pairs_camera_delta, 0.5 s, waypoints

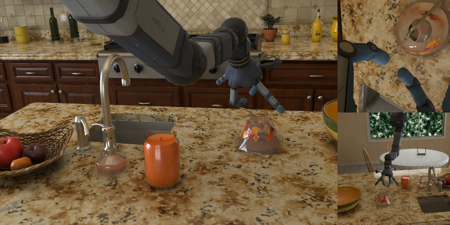R 239 -42 1106, 30 64 70, -69 66 -31, 22, tips 0 -19 133, 115 0 129, 0 19 132, -115 0 129. Base. Camera 1411, -5 -94 -33

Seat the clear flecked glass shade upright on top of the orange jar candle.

position x=+1 y=+20 z=+7 grip=+1 thumb thumb_x=+0 thumb_y=+0 thumb_z=+0 index index_x=+0 index_y=+0 index_z=+0 middle middle_x=+0 middle_y=+0 middle_z=+0 ring ring_x=+0 ring_y=+0 ring_z=+0
